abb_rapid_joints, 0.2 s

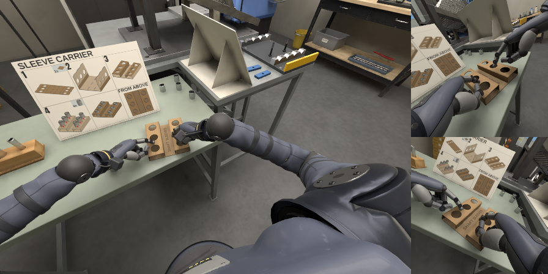R joints 22 41 -33 130 29 -78 55, 471 -137 45, 6 29 -96, 100 3 7, 0, tips 33 78 95, 28 109 122, 6 41 64, -10 37 59, -22 37 54. L joints 57 40 -77 108 52 -37 43, 505 2 19, -6 -41 -91, -82 54 -19, 0, tips 33 -78 94, 29 -111 121, 5 -40 64, -10 -38 59, -22 -37 55. Torso joints 677. Base. Camera 116 -36 533, 56 -31 -77, -48 -88 0
T_ROB_R: MoveAbsJ [21.6,41.0,-32.8,130.1,29.0,-78.4,55.2], vmax, fine, tool0;
T_ROB_R: g_MoveTo 0.0;
T_ROB_R: Set_thumb [32.7,77.9,94.9];
T_ROB_R: Set_index [27.8,108.7,121.8];
T_ROB_R: Set_middle [5.5,40.6,63.9];
T_ROB_R: Set_ring [-9.9,37.3,59.1];
T_ROB_R: Set_little [-22.0,37.2,54.2];
T_ROB_L: MoveAbsJ [57.1,40.2,-77.4,107.6,52.1,-37.0,42.8], vmax, fine, tool0;
T_ROB_L: g_MoveTo 0.0;
T_ROB_L: Set_thumb [32.7,-77.7,94.4];
T_ROB_L: Set_index [28.6,-111.4,120.8];
T_ROB_L: Set_middle [5.2,-40.4,63.8];
T_ROB_L: Set_ring [-9.7,-37.6,58.6];
T_ROB_L: Set_little [-22.3,-37.2,54.8];
Set_torso [676.7];
Set_base [0.0,0.0,0.0];

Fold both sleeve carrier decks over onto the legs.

T_ROB_R: MoveAbsJ [25.9,34.3,-39.0,127.8,21.9,-86.9,57.4], vmax, fine, tool0;
T_ROB_R: Set_index [29.0,110.0,121.4];
T_ROB_R: Set_middle [5.5,40.7,63.8];
T_ROB_R: Set_ring [-9.8,37.7,58.4];
T_ROB_R: Set_little [-21.8,37.2,54.1];
T_ROB_L: MoveAbsJ [57.5,39.7,-77.9,106.9,52.8,-38.0,42.6], vmax, fine, tool0;
T_ROB_L: Set_thumb [32.7,-77.9,94.2];
T_ROB_L: Set_index [25.6,-106.4,122.9];
T_ROB_L: Set_middle [5.1,-40.4,64.2];
T_ROB_L: Set_ring [-9.6,-37.1,59.3];
T_ROB_L: Set_little [-22.2,-37.3,54.8];
